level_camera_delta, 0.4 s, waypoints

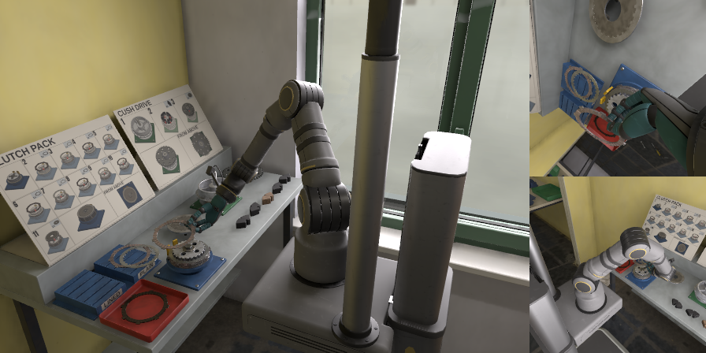R -217 614 1010, -71 3 -70, -6 99 11, 0, tips 12 32 104, 20 44 105, 6 44 105. Base. Camera 744, -1 42 91, 100 2 0

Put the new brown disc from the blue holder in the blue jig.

R532525507505506476500t501507497i499497499m499496498
